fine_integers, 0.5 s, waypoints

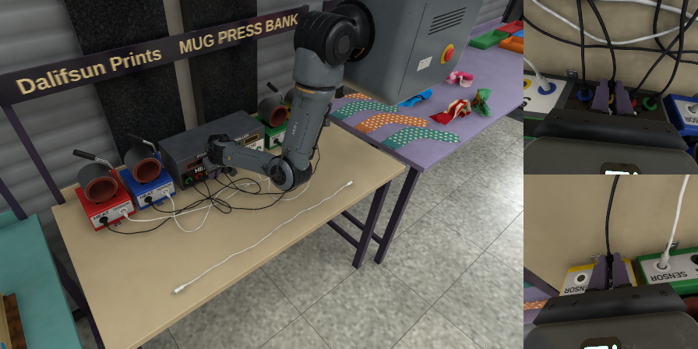R 455 -182 850, 26 0 -97, 0 100 0, 13. L 455 339 849, 35 0 -94, 0 100 0, 13. Base. Camera -450 789 1730, 59 -46 -66, -61 -79 0
45525,-18225,85021,16,28780,66,1305,45506,33932,84920,8,27848,-5,1346,0,0,0

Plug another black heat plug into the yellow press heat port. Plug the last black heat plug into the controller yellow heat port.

45536,-18227,85031,16,28780,66,0,46221,33872,84989,9,27847,-7,0,2,-5,-3
